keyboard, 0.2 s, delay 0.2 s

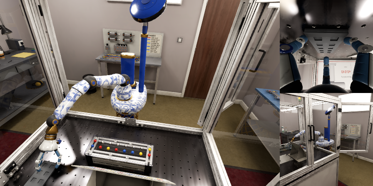R -497 794 461, -9 78 -62, 80 -31 -51, 91, tips 0 -63 146, 49 32 146, -34 20 146. Base. Camera 1682, 3 52 85, 100 -5 0

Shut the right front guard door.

> d1 r6 z22 thumb 0 -8 0 index 8 3 0 middle -16 9 1
